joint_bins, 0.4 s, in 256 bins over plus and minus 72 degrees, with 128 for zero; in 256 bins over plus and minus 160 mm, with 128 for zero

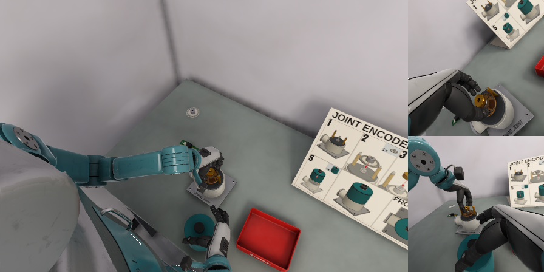R joints -1 29 -47 122 20 -37 61, 286 30 125, -13 78 -62, 99 17 0, 96, tips 15 -12 123, 21 106 124, 5 106 126. L joints 14 19 -36 118 -6 -92 51, 417 152 114, 0 0 -100, -98 -22 0, 40, tips 15 -19 124, 24 -74 125, 7 -75 125. Torso joints 450. Base. Camera 189 -201 893, 31 50 -81, 79 -61 -7

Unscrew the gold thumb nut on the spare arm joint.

128 128 128 128 128 128 128 255 128 128 128 128 128 128 128 128 128 132 149 129 129 170 158 89 75 128 126 127 128 128 128 128 127 127 128 128 128 128
